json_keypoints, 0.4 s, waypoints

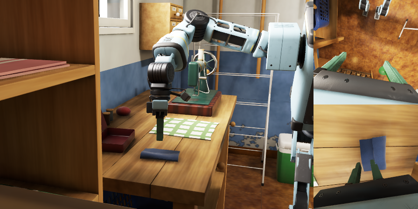R 413 -618 54, 16 5 -99, 96 23 17, 28. L 432 -14 260, 0 0 -100, 0 100 0, 110. Camera 1416 -332 405, -93 -28 -23, -29 96 1
{"right": {"points": [393.6, -623.8, 172.0, 390.1, -623.8, 49.7, 436.0, -612.6, 57.8]}, "left": {"points": [432.2, -14.4, 379.7, 432.0, 50.6, 259.7, 432.1, -79.4, 259.7]}}

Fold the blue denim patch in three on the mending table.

{"right": {"points": [392.9, -623.0, 172.4, 387.5, -624.2, 50.2, 433.6, -613.0, 57.4]}, "left": {"points": [432.0, -14.1, 379.8, 431.8, 50.8, 259.8, 431.9, -79.2, 259.8]}}
